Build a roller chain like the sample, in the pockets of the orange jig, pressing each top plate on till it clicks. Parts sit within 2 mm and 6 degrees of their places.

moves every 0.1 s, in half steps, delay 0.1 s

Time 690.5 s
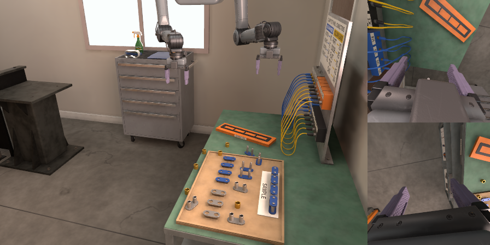C524 R491609621500600500596500471094e472555709 L608596612500600500404500530094e589561698

hold
B500499501
B500497504
B500495508
B500492513
B500489517
B500486521
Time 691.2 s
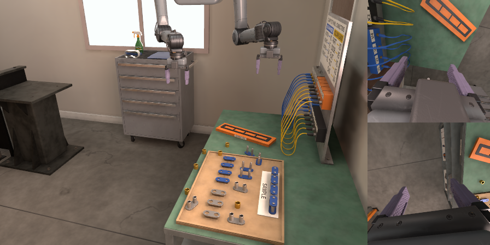C524 R492609621500600500596500474094e469555708 L609596615500600500404500527094e587561701

B500484525
B500481529
B500478533
B501476537
B501474540
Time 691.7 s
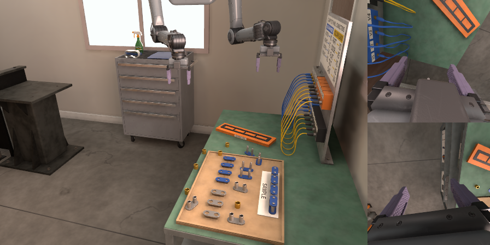C524 R494609620500600500599500483094e463555705 L611596626500600500401500517094e581561709

B501472544
B501469548
B501467551
B501465554
B501462558
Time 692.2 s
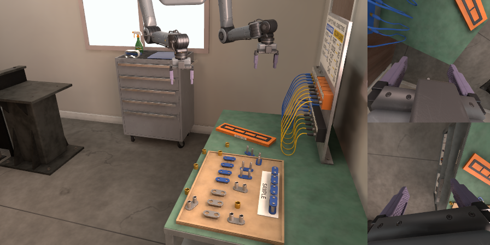C524 R499609620500600500600500503094e451555696 L612596648500600500400500497094e565561725

B501460561
B502459563
B502457566
B502456569
B502454571
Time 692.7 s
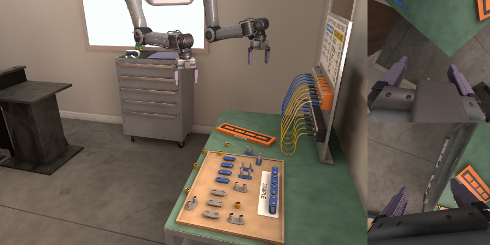C524 R504609621500600500596500527094e439555683 L607596676500600500404500473094e542561739

B503452573
B503451575
B503450577
B503449579
B503448581
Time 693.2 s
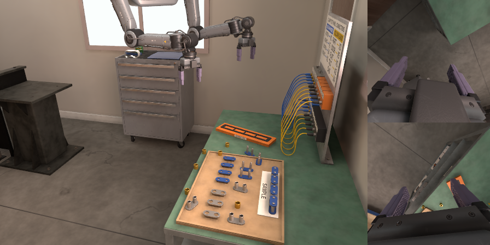C524 R510609623500600500584500554094e429555663 L593596706500600500416500446094e512561748

B503447582
B503446582
B503446583
B504446584
B504445585
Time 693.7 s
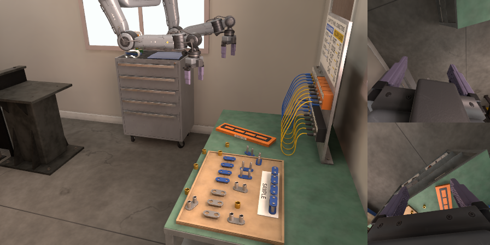C524 R515609627500600500565500576094e426555645 L571596731500600500434500425094e484561748

B503445585
B503445585
B504445585
B504445584
B503446584
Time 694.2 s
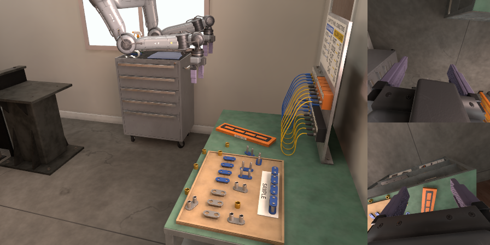C524 R519609634500600500537500593094e429555622 L538596750500600500463500407094e451561737

B503446583
B503447582
B503448581
B503448580
B503449578
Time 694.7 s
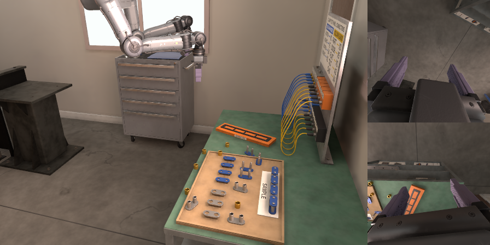C524 R521609642500600500503500600094e442555597 L498596757500600500497500400094e418561712

B503451576
B503452575
B503453573
B502454570
B502456567
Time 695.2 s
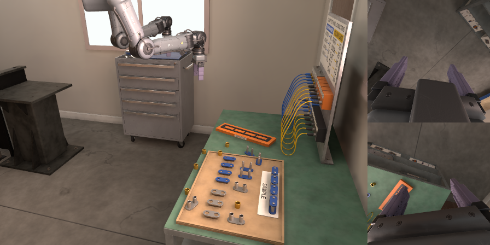C524 R520609648500600500476500597094e455555586 L468596753500600500524500403094e404561692

B502458565
B502460562
B501462559
B501464556
B501466553
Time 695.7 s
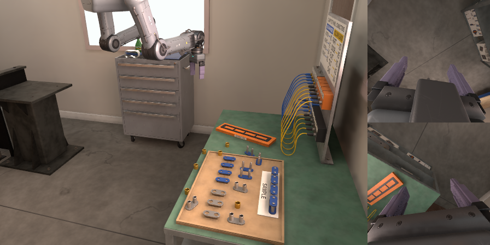C524 R518609653500600500451500587094e473555575 L440596741500600500549500413094e394561663

B501468549
B501470546
B501472543
B500475539
B500478535
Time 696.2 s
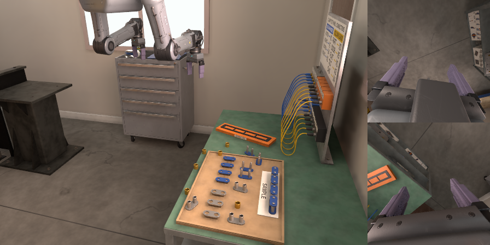C524 R516609656500600500437500578094e483555572 L424596730500600500563500422094e392561647

B500480531
B500482527
B500485523
B500488519
B500490515
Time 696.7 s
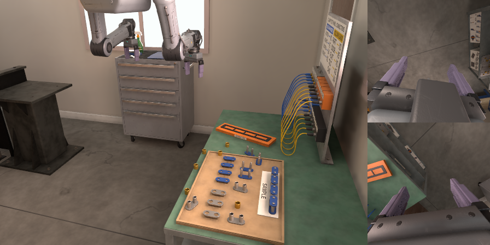C524 R514609658500600500429500570094e491555571 L415596720500600500571500430094e392561635

B500493511
B500496506
hold
hold
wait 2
R500506500e500506500 L500506500e500506500
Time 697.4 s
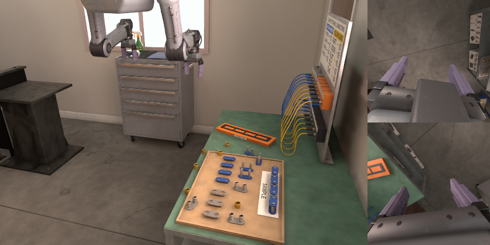C524 R514609659500600500426500567094e493555571 L412596718500600500574500432094e392561631

R500518500e500518500 L500518500e500518500
R500532500e500532500 L500532500e500532500
R500542500e500540500 L500542500e500540500
R500550500e500542500 L500550500e502542498
R500548500e500540500 L500548500e502542498
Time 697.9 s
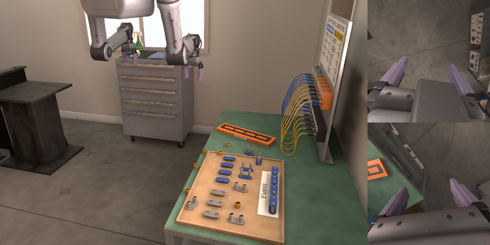C524 R514617659500600500426500567094e493564571 L412605718500600500574500432094e393569631

R500544500e500540500 L500546498e500540498
R500538500e500540500 L500538500e500540500
R500538498e500540500 L500536500e500540500
R500538500e500540500 L500538500e500540500
R500540500e500540500 L500540500e500540500
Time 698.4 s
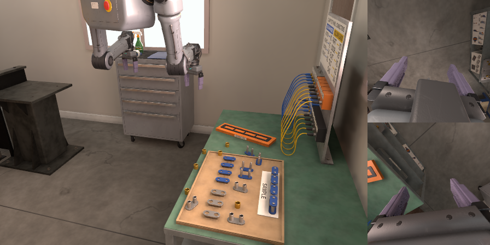C524 R514628659500600500426500567094e493573571 L412615717500600500574500432094e393578631

R500542500e500540500 L502542500e500540500
R500540500e500540500 L500540500e500540500
R500538500e500540500 L500538500e500540500
R500540500e500540500 L500540500e500540500
R500538500e500540500 L500538500e500540500
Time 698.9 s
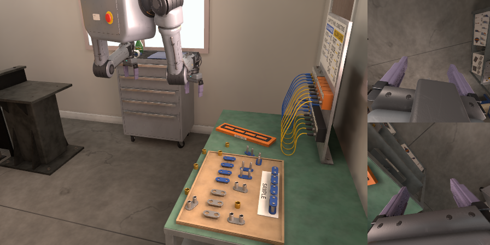C524 R514639659500600500426500567094e493584571 L412627717500600500574500432094e393590631

R500532500e500540500 L500534500e498540502
R500524500e502536500 L500524500e499536504
Re500520500 Le500520502
hold
L500500502
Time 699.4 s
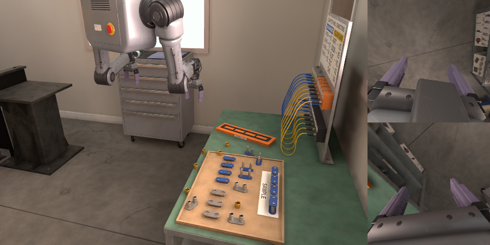C524 R514646659500600500426500567094e494594571 L412634717500600500574500432094e393599631

hold
hold
hold
R502500502
R511500504501498496500
R521496506505494491500
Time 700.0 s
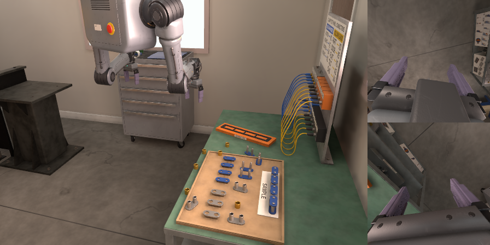C524 R514646659500600500426500567094e494593571 L412634717500600500574500432094e393599631

R534492508508490486500
R547490512509488482500
R558486516510484476500
R564480519512480474500
R571476520511476472500
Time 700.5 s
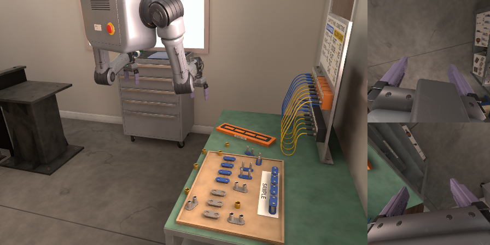C524 R526644663517598509419509558094e504593568 L412634717500600500574500432094e393599631

R575474519512474467500
R576470519512470465500e579482474
R576468515510466466500e584476471
R575470511508462466500e584470467
R570474504507460468500e582464461
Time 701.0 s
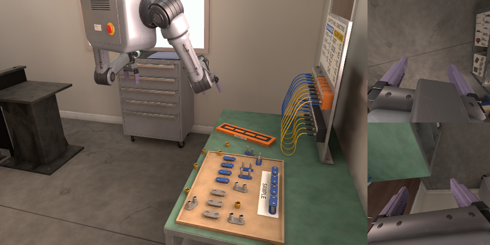C524 R545636667540588525412529538094e521589563 L412634717500600500574500432094e393599631

R566478492503458471500e584456457
R563482479499458472500e583450453
R563492464493458475500e580444447
R560502449488458480500e573438444
R557508433485460484500e568432439
